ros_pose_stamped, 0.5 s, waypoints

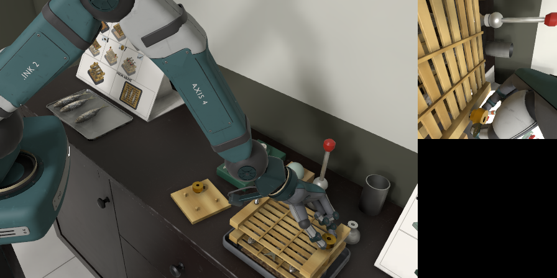R 651 -132 965, 37 -63 -69, 79 60 -13, 12, tips 15 27 124, 15 65 125, 7 44 72. Base. Camera 343 -625 1597, 12 79 -60, 99 -15 1
pose: {position: {x: 0.6515, y: -0.1319, z: 0.9652}, orientation: {x: 0.385, y: 0.834, z: -0.226, w: 0.323}}
gripper: {position: 0.0121}
thumb: {thumb_x: 0.0154, thumb_y: 0.0273, thumb_z: 0.1242}
index: {index_x: 0.0150, index_y: 0.0648, index_z: 0.1253}
middle: {middle_x: 0.0067, middle_y: 0.0439, middle_z: 0.0716}
base: {forward: 0.0000, left: 0.0000, turn_left: 0.000}

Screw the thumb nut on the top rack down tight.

pose: {position: {x: 0.6517, y: -0.1333, z: 0.9661}, orientation: {x: 0.471, y: 0.834, z: -0.195, w: 0.211}}
gripper: {position: 0.0000}
thumb: {thumb_x: 0.0164, thumb_y: 0.0423, thumb_z: 0.1202}
index: {index_x: 0.0180, index_y: 0.0478, index_z: 0.1203}
middle: {middle_x: 0.0068, middle_y: 0.0441, middle_z: 0.0661}
base: {forward: -0.0001, left: 0.0000, turn_left: 0.000}
